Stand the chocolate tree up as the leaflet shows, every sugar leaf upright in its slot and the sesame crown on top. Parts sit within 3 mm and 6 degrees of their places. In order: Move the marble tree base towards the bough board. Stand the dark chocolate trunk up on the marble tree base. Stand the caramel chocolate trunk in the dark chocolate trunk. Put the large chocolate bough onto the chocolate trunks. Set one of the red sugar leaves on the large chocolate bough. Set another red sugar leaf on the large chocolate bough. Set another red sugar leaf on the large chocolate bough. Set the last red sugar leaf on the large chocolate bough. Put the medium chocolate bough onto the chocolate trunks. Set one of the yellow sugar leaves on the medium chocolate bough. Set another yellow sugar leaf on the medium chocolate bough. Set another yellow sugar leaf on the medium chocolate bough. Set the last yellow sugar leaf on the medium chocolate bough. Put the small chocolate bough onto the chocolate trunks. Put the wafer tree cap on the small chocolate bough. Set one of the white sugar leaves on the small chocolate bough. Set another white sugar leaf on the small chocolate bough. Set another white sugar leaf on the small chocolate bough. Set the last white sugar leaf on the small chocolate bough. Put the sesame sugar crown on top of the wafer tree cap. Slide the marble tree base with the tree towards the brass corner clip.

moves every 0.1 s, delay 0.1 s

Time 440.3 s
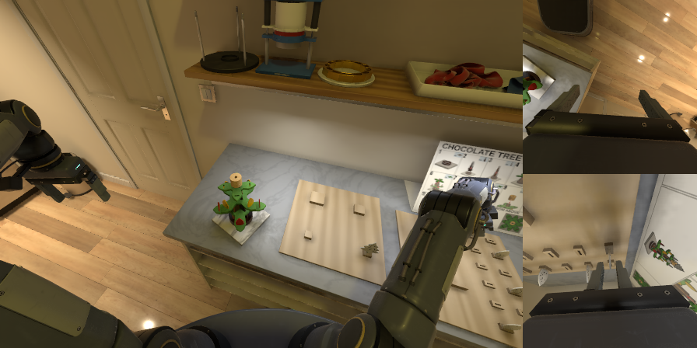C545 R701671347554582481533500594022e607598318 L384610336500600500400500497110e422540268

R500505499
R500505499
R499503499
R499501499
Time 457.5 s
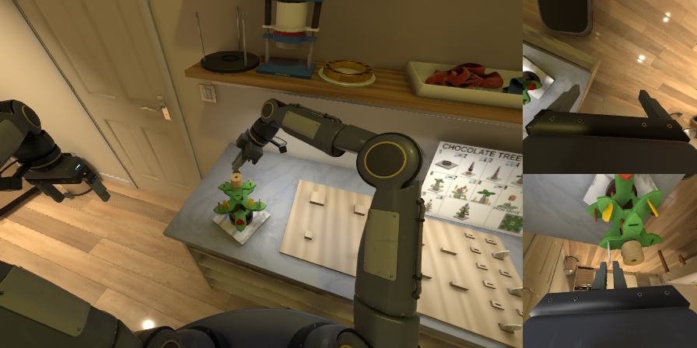C545 R479619378443582495509501400010e560561319 L384610336500600500400500497110e422540268

R508487497
R512490495
R514492494
R512494496
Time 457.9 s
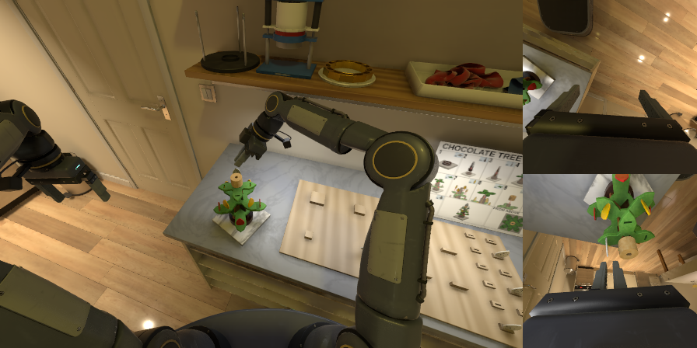C545 R483614377443582496509501400010e561559316 L384610336500600500400500497110e422540268

R509497497
hold
hold
R501499499
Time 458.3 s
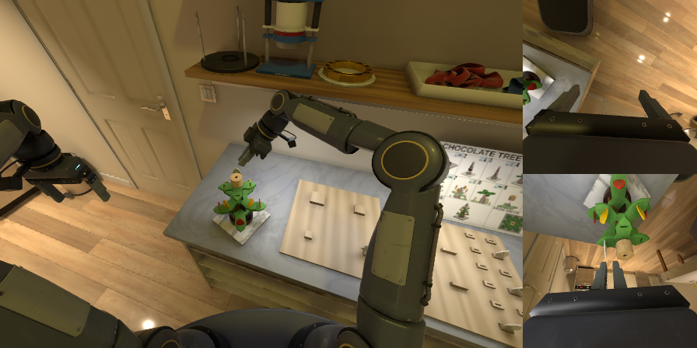C545 R485613376443582495509501400010e564558315 L384610336500600500400500497110e422540268

hold
R502499499
R508500497500503500500
R516500495500507500500
R527500492500511500500
R535500491500515500500
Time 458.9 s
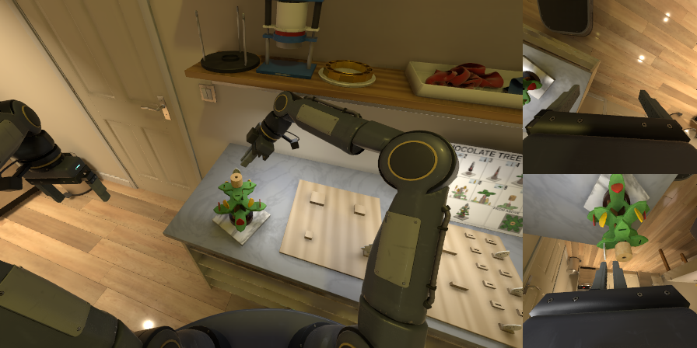C545 R490613375443582499502501400010e569554310 L384610336500600500400500497110e422540268

R538501491500517500500
R536502492500517500500
R534505494500516500500
R532506495500516500500
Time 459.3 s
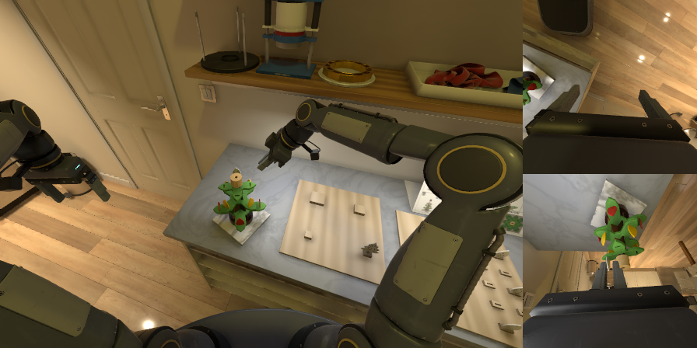C545 R505614372444582514478501403010e577548297 L384610336500600500400500497110e422540268

R531507496500517500500
R533507495500517500500
R533506495500517499500
R532505496500517499500
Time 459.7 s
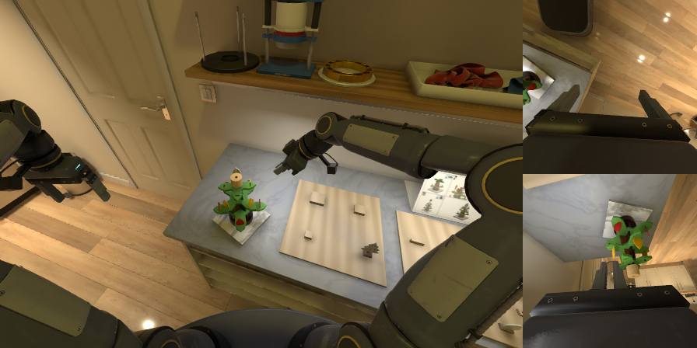C545 R519618371449582527455501411010e580544286 L384610336500600500400500497110e422540269

R531506497500517500500
R533507497500517500500
R533507496500517500500
R532507496500517500500
